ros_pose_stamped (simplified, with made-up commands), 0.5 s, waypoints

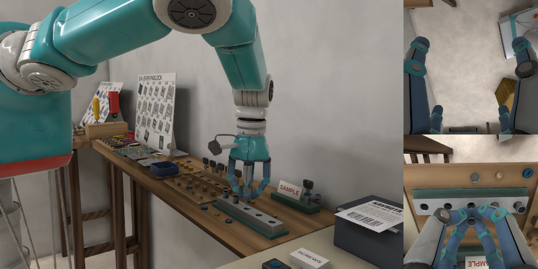R 325 -510 52, 0 3 -100, 89 45 1, 7, tips 0 -9 123, 11 0 122, 0 11 124, -10 0 123. L 269 502 238, 0 0 -100, 42 -91 0, 126, tips 0 73 123, 73 0 123, 0 -73 123, -73 0 123. Base. Camera -240 -864 294, 75 64 -18, 65 -76 0
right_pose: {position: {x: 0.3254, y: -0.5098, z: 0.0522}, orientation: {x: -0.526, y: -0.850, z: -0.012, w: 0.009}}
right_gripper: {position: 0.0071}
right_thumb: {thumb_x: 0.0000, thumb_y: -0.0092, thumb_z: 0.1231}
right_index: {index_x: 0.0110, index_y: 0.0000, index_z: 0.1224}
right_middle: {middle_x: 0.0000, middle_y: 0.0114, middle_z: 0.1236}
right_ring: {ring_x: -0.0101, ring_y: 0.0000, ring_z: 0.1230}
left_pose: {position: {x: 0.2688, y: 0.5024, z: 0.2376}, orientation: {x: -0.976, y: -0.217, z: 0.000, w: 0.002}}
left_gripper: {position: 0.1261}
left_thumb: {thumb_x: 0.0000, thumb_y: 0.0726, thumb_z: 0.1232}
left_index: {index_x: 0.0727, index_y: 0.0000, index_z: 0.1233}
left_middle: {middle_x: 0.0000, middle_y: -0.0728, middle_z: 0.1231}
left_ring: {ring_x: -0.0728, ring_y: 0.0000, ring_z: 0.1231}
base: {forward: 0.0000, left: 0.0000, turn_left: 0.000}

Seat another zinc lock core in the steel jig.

right_pose: {position: {x: 0.3251, y: -0.5090, z: 0.0458}, orientation: {x: -0.526, y: -0.851, z: -0.011, w: 0.005}}
right_gripper: {position: 0.0000}
right_thumb: {thumb_x: 0.0000, thumb_y: -0.0027, thumb_z: 0.1197}
right_index: {index_x: 0.0027, index_y: 0.0000, index_z: 0.1180}
right_middle: {middle_x: 0.0000, middle_y: -0.0002, middle_z: 0.1177}
right_ring: {ring_x: -0.0009, ring_y: 0.0000, ring_z: 0.1182}
left_thumb: {thumb_x: 0.0000, thumb_y: 0.0727, thumb_z: 0.1231}
left_index: {index_x: 0.0724, index_y: 0.0000, index_z: 0.1227}
